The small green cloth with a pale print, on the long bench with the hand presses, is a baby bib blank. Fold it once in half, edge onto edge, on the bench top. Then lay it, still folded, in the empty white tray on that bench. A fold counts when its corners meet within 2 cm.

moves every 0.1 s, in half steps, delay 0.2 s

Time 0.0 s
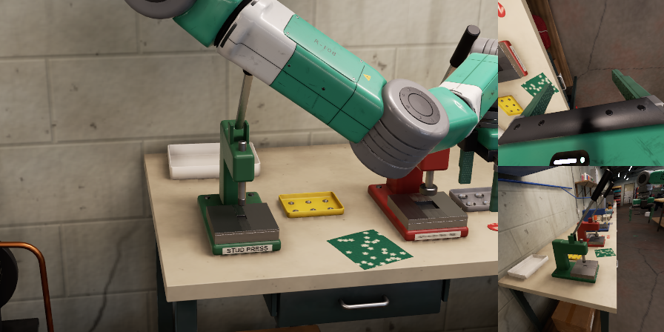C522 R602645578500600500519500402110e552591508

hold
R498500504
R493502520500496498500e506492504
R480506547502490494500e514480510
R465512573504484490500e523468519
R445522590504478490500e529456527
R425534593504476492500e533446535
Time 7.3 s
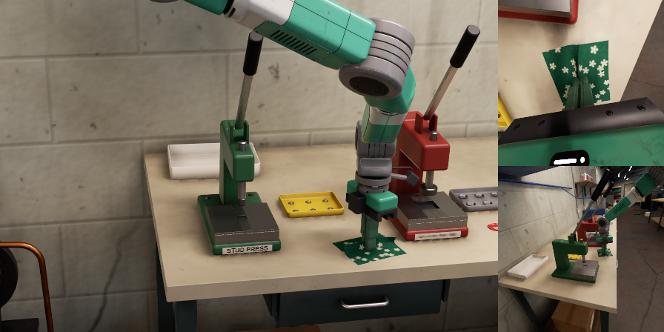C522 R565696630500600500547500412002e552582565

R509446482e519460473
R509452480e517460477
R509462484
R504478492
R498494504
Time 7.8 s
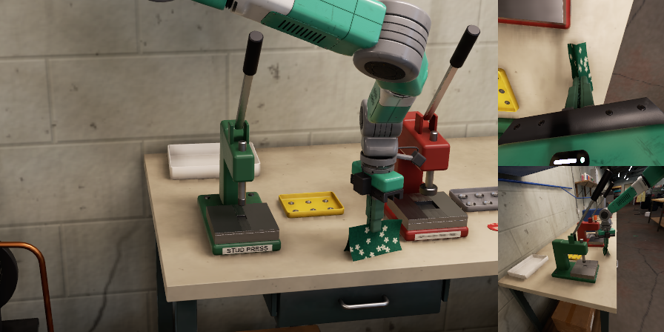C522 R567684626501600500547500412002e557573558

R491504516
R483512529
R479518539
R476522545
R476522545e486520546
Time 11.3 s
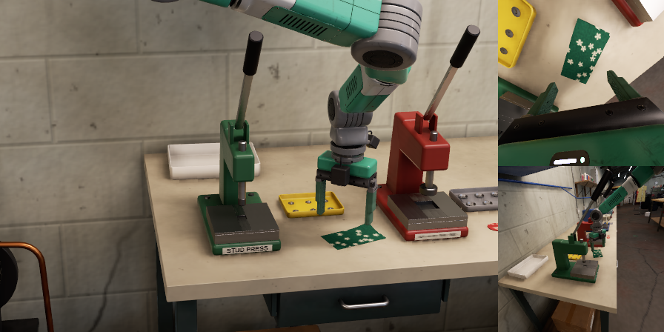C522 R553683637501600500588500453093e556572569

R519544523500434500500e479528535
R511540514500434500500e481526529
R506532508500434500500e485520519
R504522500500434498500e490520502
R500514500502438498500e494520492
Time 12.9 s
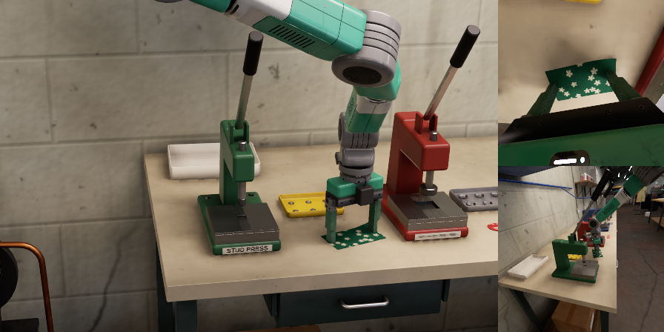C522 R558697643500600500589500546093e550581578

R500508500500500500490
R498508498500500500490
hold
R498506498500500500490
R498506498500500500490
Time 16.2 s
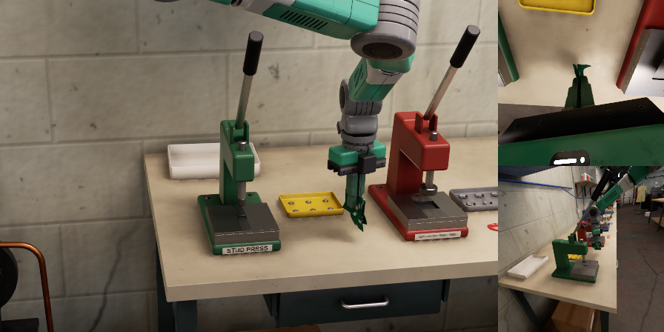C522 R558678643500600500588500547003e556569572

hold
hold
R500502500
Re498496504
R500502500e494492508
Re492490508
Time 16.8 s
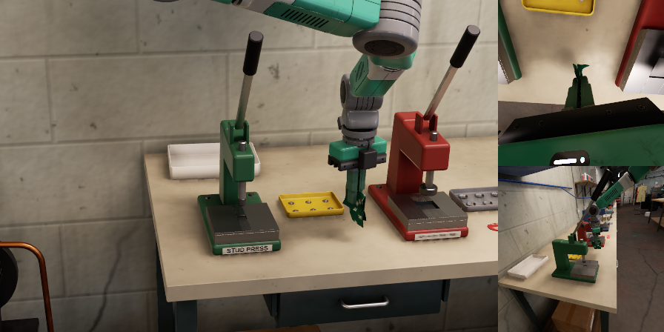C522 R558677643500600500588500547003e556568572

Re490490508
Re490488510
Re488488510
R498500500e490490508
Re492490506
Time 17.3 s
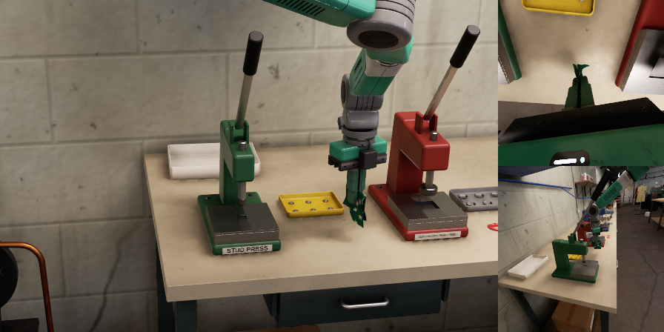C522 R558677643500600500588500547003e554565575

hold
hold
hold
hold
hold
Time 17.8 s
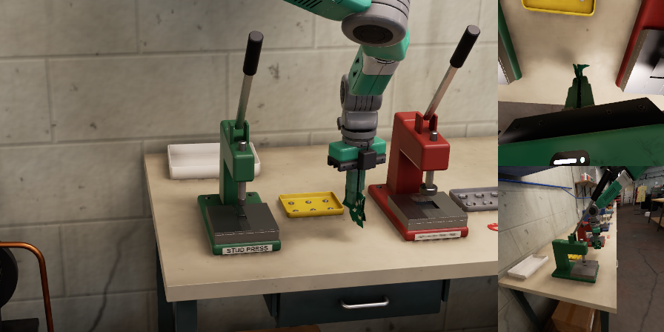C522 R558677643500600500588500547003e553564576

hold
B500501500
B500508500
B500521500
B500535500
B501547501
B501555501
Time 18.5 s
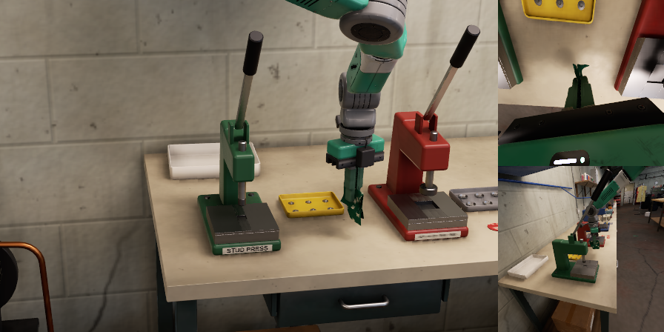C522 R557677648500600500588500547003e552564579

B501561501
B501564500
B501565500
B501562500
B501556501
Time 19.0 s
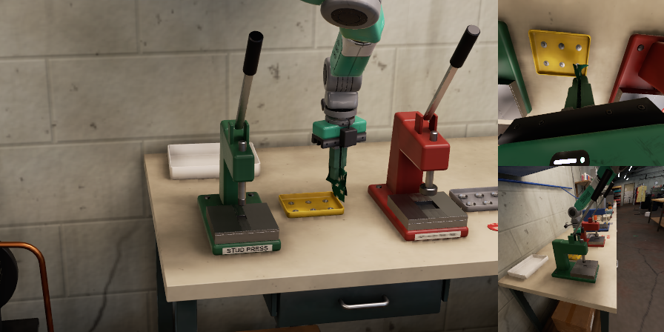C522 R551677682500600500588500547003e546564614

B500546501
B500535500
B501523500
hold
hold
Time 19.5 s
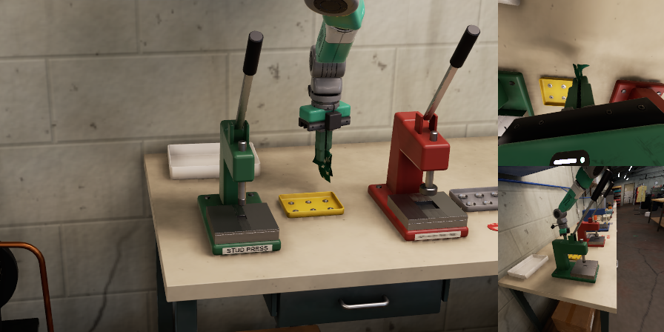C522 R547677704500600500588500547003e542564635

hold
hold
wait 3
R498500502
R479500521500502500500
R442502554502504500500e481518537
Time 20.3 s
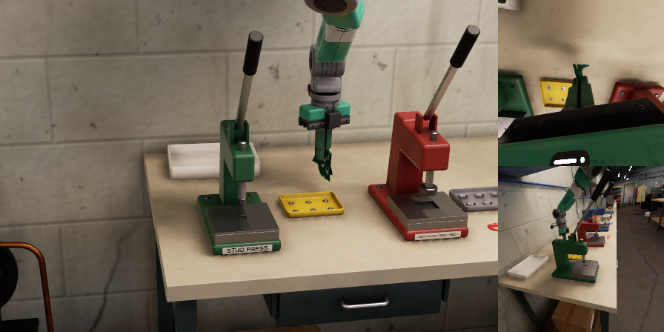C522 R547677704500600500588500547003e542564637

R397504590502506500500e460536563
R354506611502510500500e439550582
R322506616502516500500e423556589
R308506599500518500500e411556585
R313506575500520500500e409552573
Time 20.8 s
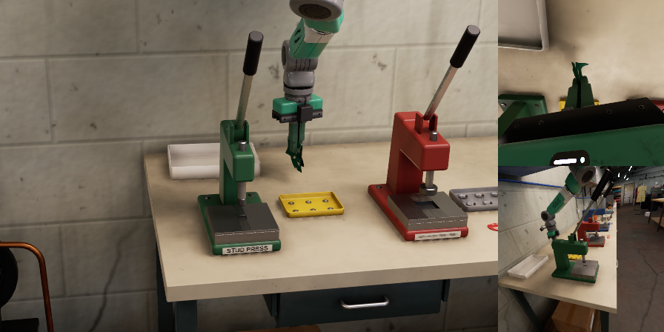C522 R523678724500600501591500541003e530573654

R338508550500518500500e416546555
R377508528498516500500e433536536
R432504512e461520519
R472502505500504500500
hold
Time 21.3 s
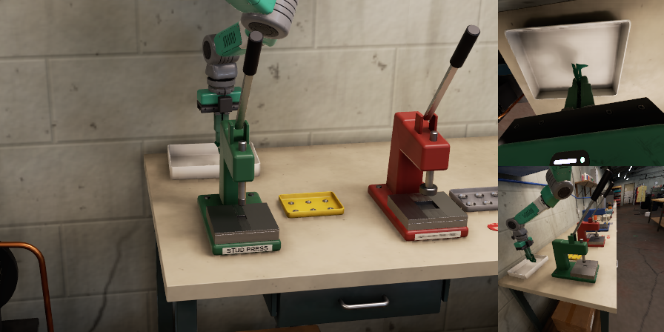C522 R485679739500600500596500527003e513583666

hold
hold
hold
hold
hold
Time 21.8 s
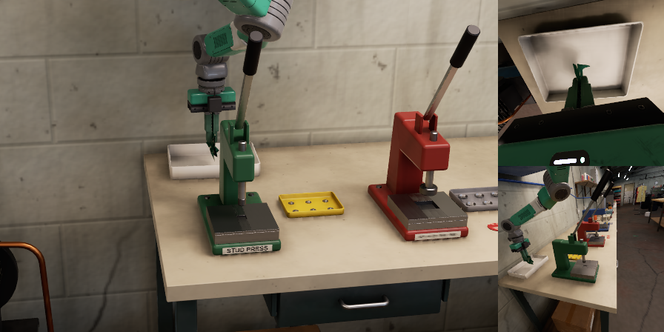C522 R481680740500600500597500526003e511584667

hold
R500504500
R500522500
R500544502
R498554502
R500550502
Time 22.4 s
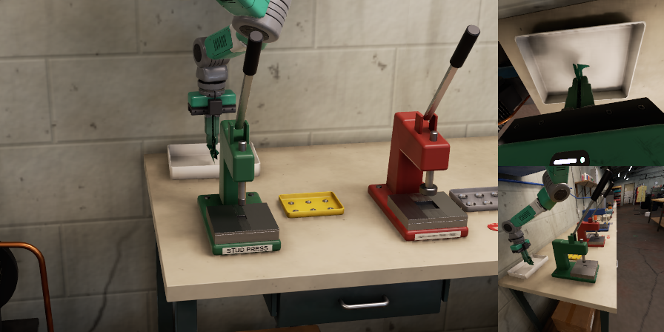C522 R481684740500600499597501526003e508586668

R500542500
R500532500
R500524500
R500518500
R500512500
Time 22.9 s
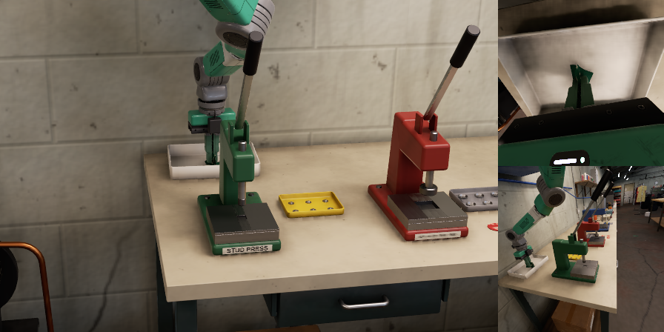C522 R481694740500600500597500526003e501589669

R500508500500500500513
hold
R500506498500498500525
hold
R498506498500500500516
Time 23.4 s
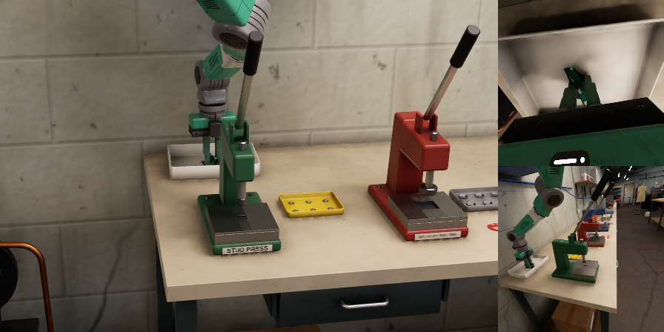C522 R482695741500600500597500526025e499590670

hold
R496506498500500498516
hold
R498506496500502500516
hold
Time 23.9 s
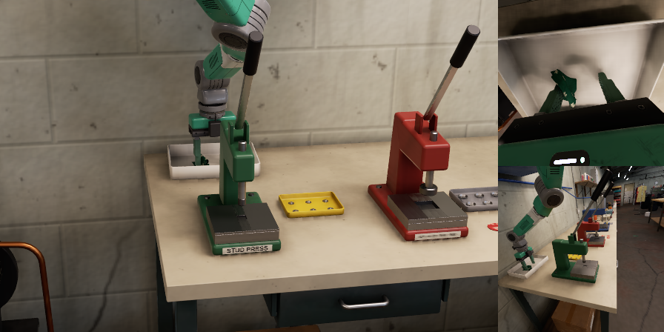C522 R481695741500600500596500526063e499590670

R498506496502500498516
R498506498
R498506498500500498500
hold
hold
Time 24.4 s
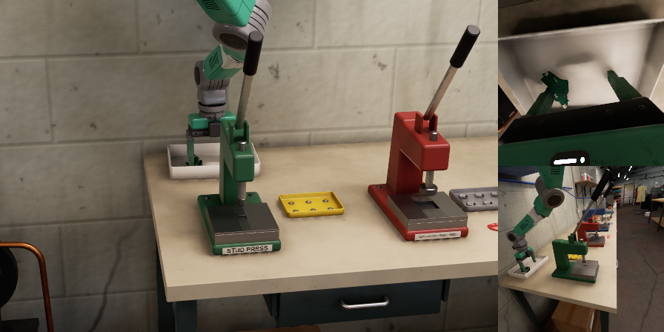C522 R481695741499600500597501526095e499590670

hold
R500482498500500498503
R500456494e538482489
R503428486e563474478
R503414476e571472469
R503420468e565476464
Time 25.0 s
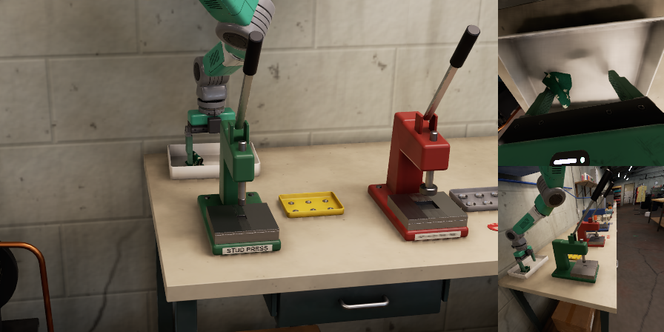C522 R481689740500600500597500526098e507587667

R501434466e551480468
R499454470
R501468478500500500503
R500482488
hold
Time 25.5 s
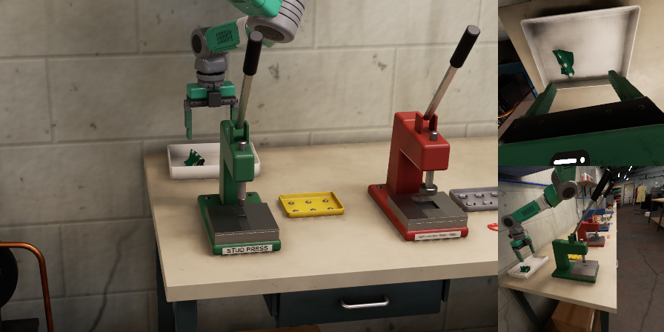C522 R481673733500600500597500526098e518583661

hold
hold
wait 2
R490510506500504500482
R478522511500510500464
R463534519500516500500
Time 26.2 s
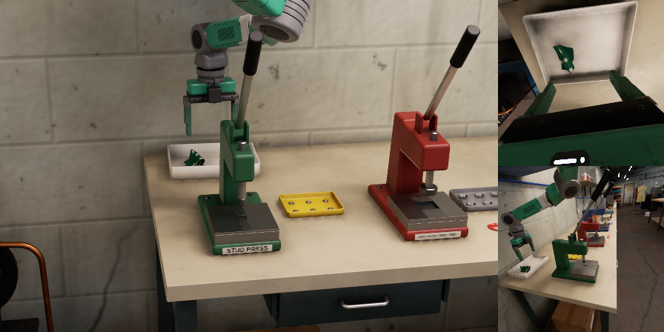C522 R481671731500600500597500526101e519582659

R459538525500516500470
R461534523500514500500
R473528515500510500495
R486534507
R494546504502500500490e474510511
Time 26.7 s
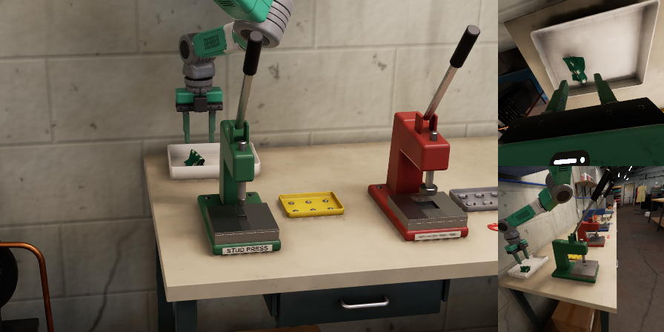C522 R472679736500600500599500513043e508587666

R496548502
R498542502500500500490
R498534500
R500528500
R498520498
